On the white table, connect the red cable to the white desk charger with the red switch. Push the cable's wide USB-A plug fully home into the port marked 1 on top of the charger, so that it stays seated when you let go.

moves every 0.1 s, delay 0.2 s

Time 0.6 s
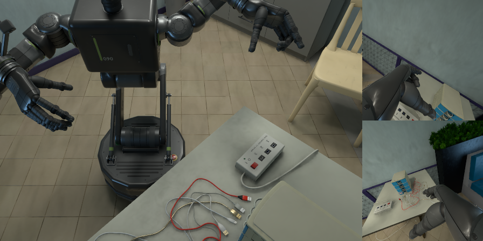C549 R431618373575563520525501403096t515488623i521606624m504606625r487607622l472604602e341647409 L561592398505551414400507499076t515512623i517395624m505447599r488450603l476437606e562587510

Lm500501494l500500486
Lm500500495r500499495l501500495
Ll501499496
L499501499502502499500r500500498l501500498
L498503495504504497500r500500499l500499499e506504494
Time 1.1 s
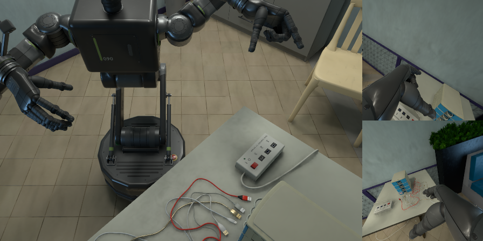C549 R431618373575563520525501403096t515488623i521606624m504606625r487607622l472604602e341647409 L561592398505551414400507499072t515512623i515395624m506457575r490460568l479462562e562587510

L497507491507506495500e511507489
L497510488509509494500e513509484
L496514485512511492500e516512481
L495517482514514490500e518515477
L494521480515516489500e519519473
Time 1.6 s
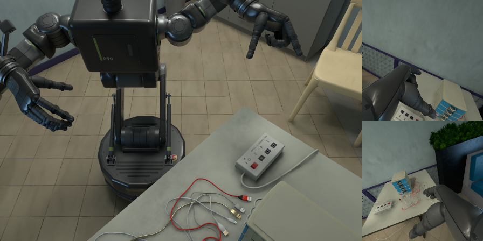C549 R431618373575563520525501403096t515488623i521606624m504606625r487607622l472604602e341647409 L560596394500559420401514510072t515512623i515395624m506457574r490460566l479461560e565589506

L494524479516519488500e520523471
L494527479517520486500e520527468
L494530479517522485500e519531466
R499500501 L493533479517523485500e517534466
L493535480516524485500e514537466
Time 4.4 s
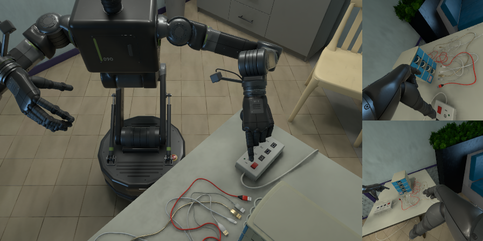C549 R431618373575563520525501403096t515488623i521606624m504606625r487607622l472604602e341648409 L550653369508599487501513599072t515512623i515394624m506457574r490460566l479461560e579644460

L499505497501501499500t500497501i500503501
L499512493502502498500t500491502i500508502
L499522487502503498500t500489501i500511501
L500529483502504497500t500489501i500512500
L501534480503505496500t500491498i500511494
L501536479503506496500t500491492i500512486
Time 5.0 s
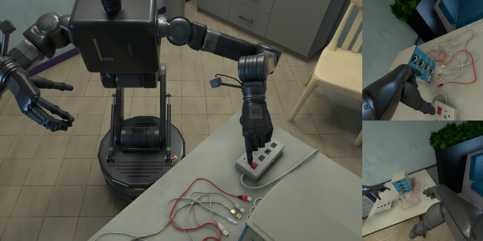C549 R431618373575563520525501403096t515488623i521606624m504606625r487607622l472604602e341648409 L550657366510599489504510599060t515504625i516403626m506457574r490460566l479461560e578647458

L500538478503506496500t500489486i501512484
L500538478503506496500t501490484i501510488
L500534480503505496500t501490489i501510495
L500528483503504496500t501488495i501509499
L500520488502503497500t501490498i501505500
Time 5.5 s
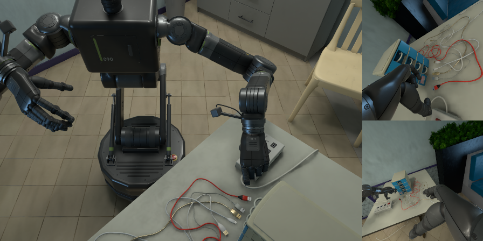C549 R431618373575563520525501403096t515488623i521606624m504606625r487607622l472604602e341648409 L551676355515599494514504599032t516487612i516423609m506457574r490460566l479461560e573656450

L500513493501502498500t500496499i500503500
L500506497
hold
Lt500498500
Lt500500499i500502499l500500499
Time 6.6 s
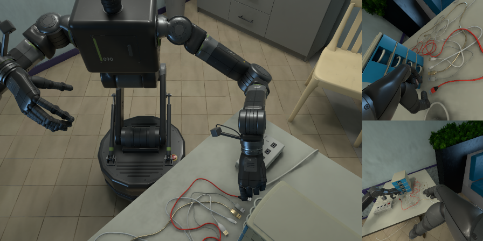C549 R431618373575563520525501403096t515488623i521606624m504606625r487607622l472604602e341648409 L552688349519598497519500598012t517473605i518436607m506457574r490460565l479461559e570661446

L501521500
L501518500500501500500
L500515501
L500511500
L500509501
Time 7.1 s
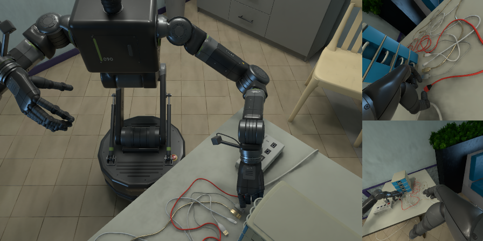C549 R431618373575563520525501403096t515488623i521606624m504606625r487607622l472604602e341648409 L553699349519598496521500598014t517474606i517432608m506457574r490460566l479461560e569665448

L500507501
L499506501
L499506500
hold
hold
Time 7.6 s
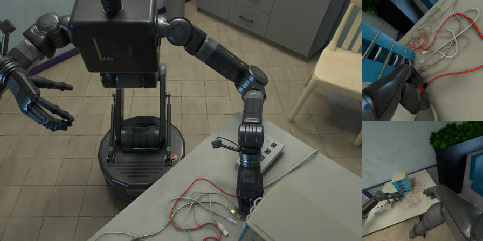C549 R431618373575563520525501403096t515488623i521606624m504606625r487607622l472604602e341648409 L553703348519598495522501598014t517474606i517433608m506457574r490460566l479461560e568666449

hold
R500499500 L499505501t500495500i500503501
Li500504501
hold
Lt501495499i501504500
Lt500501499i500504500
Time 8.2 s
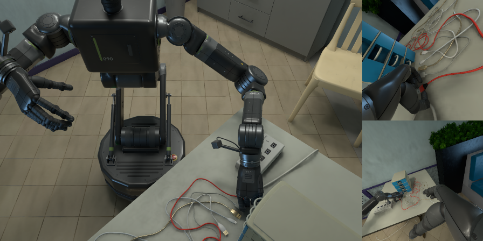C549 R431618373575563520525501403096t515488623i521606624m504606625r487607622l472604602e341648409 L553703348518598494522502598013t517473607i518435607m506457574r490460566l479461560e568666449

Li500505500
hold
Li501505500
hold
Li501505500
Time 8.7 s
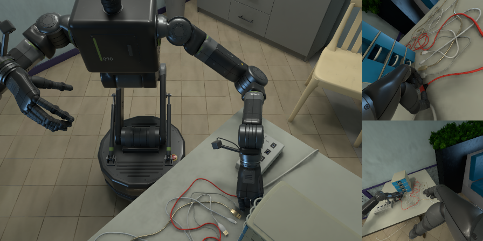C549 R431618373575563520525501403096t515488623i521606624m504606625r487607622l472604602e341648409 L553703348518598494521502598011t517474606i518439608m506457574r490460566l479461560e568666449

Li501505500
Li500504500
Li500504500
Lt501500500i500501500
Lt502497500i501502499m500499499r500500499l500500499
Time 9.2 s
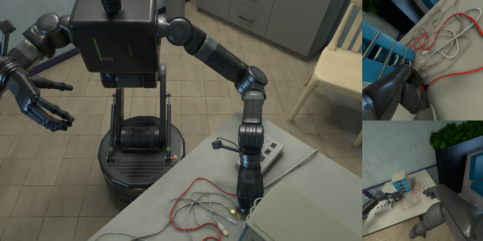C549 R431618373575563520525501403096t515488623i521606624m504606625r487607622l472604602e341648409 L553703348518598495522501598007t516473606i519445608m506457574r490460566l479461560e568666449

Lt502495499i501503498m500500497r500500497l501500497
Lm500500497
Lm500500497r500500497
Li500505498m500500497r500500497l500500498
Lm500500497l500500498
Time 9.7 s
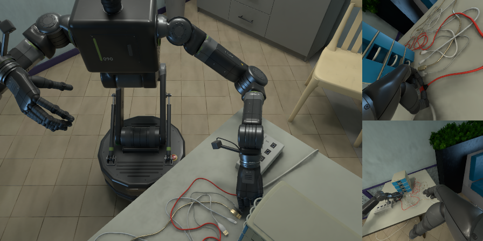C549 R431618373575563520525501403096t515488623i521606624m504606625r487607622l472604602e341648409 L553703348519598496522500598006t517471607i519445608m506457571r490460564l479461557e568666449

Lt501497498m500500497r500500497l500500498
Lm500500497l500499498
hold
Lm500499498r500499498l500499498
hold
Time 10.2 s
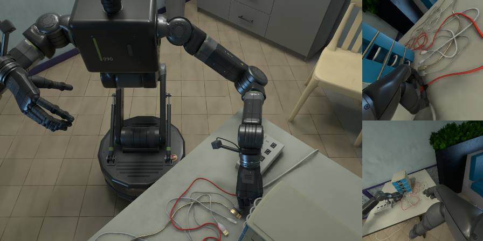C549 R431618373575563520525501403096t515488623i521606624m504606625r487607622l472604602e341648409 L553703348519598496522500598006t517471607i519444608m506457567r490460560l479460554e568666449

hold
L499503501r499498499l500499499
L499500501
L499497501
L500493501
L500489501
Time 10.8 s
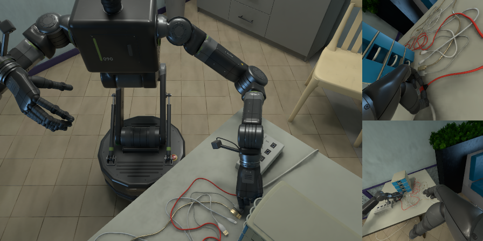C549 R431618373575563520525501403096t515488623i521606624m504606625r487607622l472604602e341648409 L553703348519598496522500598006t517471607i519444608m506456565r490458557l478459552e568666449

L499487501
L499486501
L499485501
L500484501
L499485500
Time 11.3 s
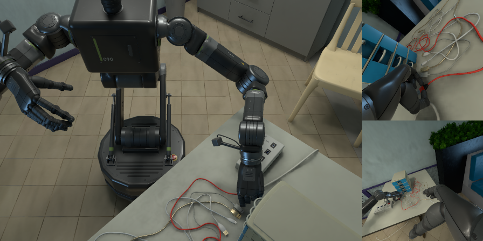C549 R431618373575563520525501403096t515488623i521606624m504606625r487607622l472604602e341648409 L553699348518598496522500598006t518471607i518444609m506456565r490458557l478458552e569665448

L499488501
L499493501
hold
hold
hold
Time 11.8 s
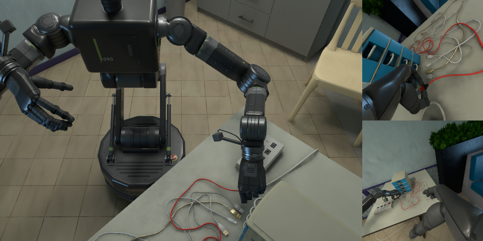C549 R431618373575563520525501403096t515488623i521606624m504606625r487607622l472604602e341648409 L553693348519598496522500598006t518471607i518444609m506456565r490458557l478458552e569663447

hold
Ri498500500m500487500r500495501
Ri496500500m500461491r500472499l501485506
Ri495500500m501444468r501440477l505454502
Rm502454454r502442452l507437477
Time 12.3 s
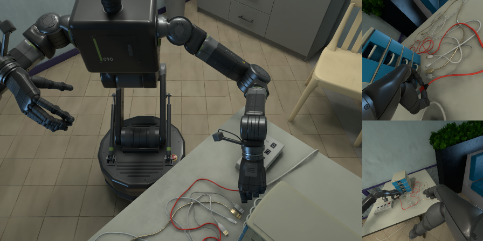C549 R431618373575563520525501403096t515488623i520606624m504598625r487603622l472604602e341648409 L553693348518598496522500598006t518471607i518444609m506456565r490458557l478458552e569663447

Ri498500500m502478460r505467448l506453454
Rr502492471l504483460
Rr500500489l500499479
Rl501500496
R500499500499500499500t500504501i500496501r500500497l501500496 L498497501500501500500
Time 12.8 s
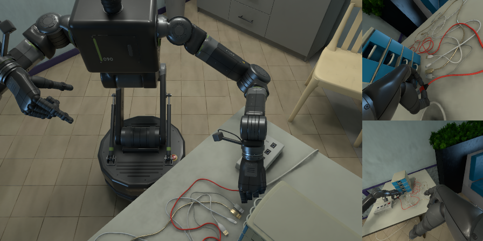C549 R431618373575563520525501403072t515488623i516605624m506544575r490540570l478539565e341648409 L553693348518598496522500598006t518471607i518444609m506456565r490458557l478458552e569663447

R502500498498500497500t500510501i500490501r500500498 L495493503499503500500
R505501496497500495500t500511501i500488501 L492488505498506500500
R507502495496501495500t500513500i500487500 L489484506498509500500
R508503493494501494500t500512500i500487500 L485480507498511500500
R509504493494501494500t500513500i500487500 L482476509498513500500
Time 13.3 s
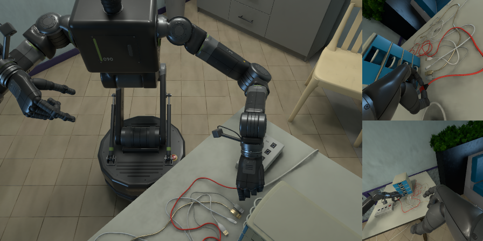C549 R433618371578560519525497403056t515498624i516594625m506544575r490540566l479539560e341649409 L551691349518598493527502596006t518471607i518444609m506456565r490458557l478458552e570662448

R509505492493501493500t500514500i500487500 L481473510498515500500
R510505492492501493500t500512500i500488500 L480473510498516500500
R511506492492501493500t500510500i500488500 L480475510497516500500
R512506492491501494500t500509500i500490500 L481478510497516500500
R512507492490502494500t500509500i500496500 L482481510497515500500
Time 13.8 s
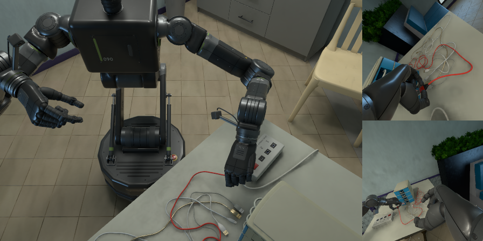C549 R439621367584553511523483404026t515518624i516573625m506544575r490540566l479539560e344657411 L542679353516598485550505587006t518471607i518444609m506456565r490458557l478458552e572658449

R513507491489502494500t500500499i500498500 L481483510498516500500
R512508492489501494500t501512497i502486496m500500498r500500499l500500499 L482485509498516500500
R512508492488501494500t500502500i500498500m500499500r500500501l500500501 L482487509497516501500
R512509492487501494500t501510498i501492498m500500499r500500499l500500499 L482489509497516501500
R512509493486501495500t499496502i498506502m500500501r500500501l500500501 L483491509497516500500
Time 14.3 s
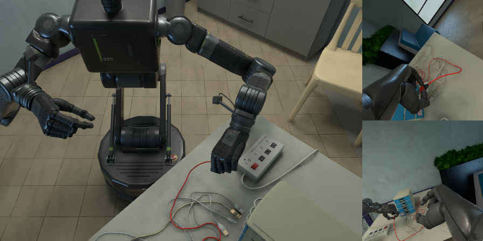C549 R445624362589545501518465408007t516529623i517560624m506544574r490540565l479539559e348666413 L533671357511597477571508570006t518471607i518444609m506456565r490458557l478458552e573656449

R512509494486501496500t500503500i500498500r500501500l500500499 L484493508498516500500
R512510495485500496500t499496501i498506501r500500501l500500501 L484494508498516500500
R512511497485499496500 L484495508498516500500
R510513500484499496500i499504501 L484496508497516500500
R509513504484499497500 L484496508497516500500
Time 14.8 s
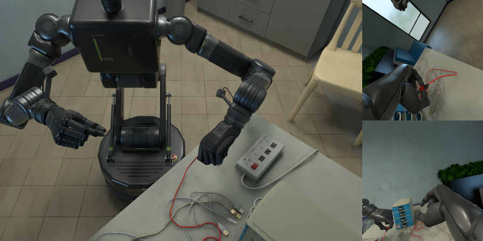C549 R452629358593537490514442420008t515530624i515563625m507544574r490540566l479539560e354675416 L525667361504595471588511547006t518471607i518444609m506456565r490458557l478458552e572657448

R508515507483498498500 L484496508497516500500
R508515508483497498500e480485501 L484496508497515500500
R508515507483496498500l500500499e470466493 L485496508498515500500
R507515507483496498500e470453486 L484496508498516500500
R505516506483495498500e478453484 L484496508498516500500
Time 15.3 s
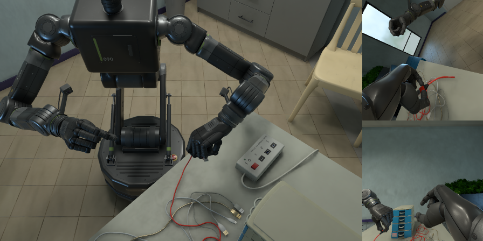C549 R458636360595529484514421440011t515528624i515565626m507544574r490540566l478539560e351678420 L517666364495594466597513521006t518471607i518444609m506456565r490458557l478458552e570658445

R504516507484494499500e489463485 L484496508497516500500
R506516509484493500500e498473486 L485496508497516500500
R506515509484493499500 L485496508498516500500
R507515508484492499500 L484496507498516500500
R508515507485491500500e512488485 L484496507498516500500
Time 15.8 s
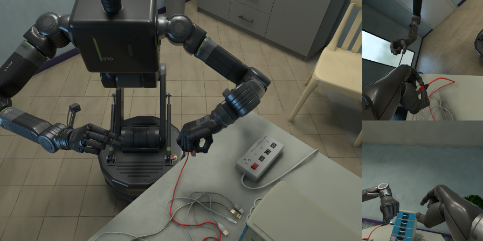C549 R461645363596522486516407466011t515528624i515565626m507544574r490540566l478539559e342659413 L509665367485592464599513493006t518471607i518444609m506456565r490458557l478458552e567660440

R511515506486491500500e516490484 L484496508497516500500
R514514505487491500500 L485496508497516500500
R517514505487491500500 L484496508497516500500
R519513505488490500500 L485496507498515500500
R519509505489490500500 L486496507498514500500
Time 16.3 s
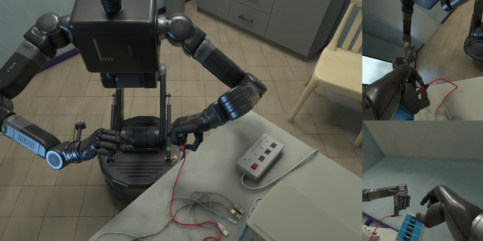C549 R466653366598519495518402493011t515528624i515565626m507544574r490540566l478539559e349654406 L501663371476591465593512465006t518471607i518444609m506456565r490458557l478458552e563662434

R517505504490491500500 L487496506498513500500
R515503504491492500500 L488497506498511500500
R513502502492492500500e525490488 L491497505499509500500
R511501501493492500500e524487488 L493498504499506500500
R508500501494494500500e520489491 L495498502499504500500
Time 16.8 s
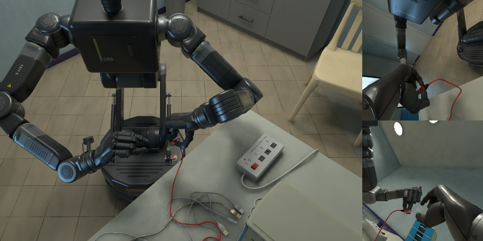C549 R475657368598518507517402513011t515528624i515565626m507544574r490540566l478539559e362653400 L495662373468589469583510445006t518471607i518444609m506456565r490458557l478458552e558662428

R504500501496497500500
hold
hold
hold
hold
hold
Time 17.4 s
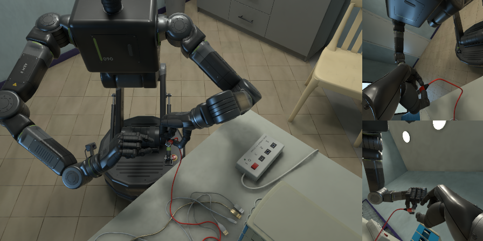C549 R478658368597519513516404521011t515528624i515565626m507544574r490540566l478539559e369649396 L493662374466589469580510441006t518471607i518444609m506456565r490458557l478458552e557662426

R499498502
R498497502
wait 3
R505500502501499499500t500503501i500497500
R511501502502498498500t500507499i501491498m500500499r500500499
R515502502502498497500t500501500i500498500m499500500 Lt500497498i501507497
